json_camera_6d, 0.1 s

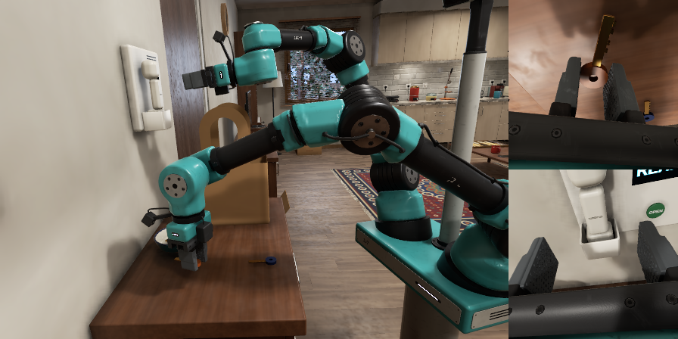R -168 -238 819, -98 17 7, 2 -27 96, 84. L -135 203 682, 6 96 27, 43 -27 86, 27. Camera 429, -5 -96 -27
{"right": {"position": [-0.168, -0.238, 0.819], "rotation": [-0.178, -0.947, -0.266, 0.021, -0.274, 0.961], "gripper": 0.084}, "left": {"position": [-0.135, 0.203, 0.682], "rotation": [-0.901, -0.062, 0.430, 0.430, -0.268, 0.862], "gripper": 0.027}}

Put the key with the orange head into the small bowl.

{"right": {"position": [-0.168, -0.238, 0.818], "rotation": [-0.178, -0.947, -0.266, 0.020, -0.274, 0.962], "gripper": 0.084}, "left": {"position": [-0.159, 0.180, 0.722], "rotation": [-0.897, -0.072, 0.436, 0.438, -0.273, 0.857], "gripper": 0.000}}
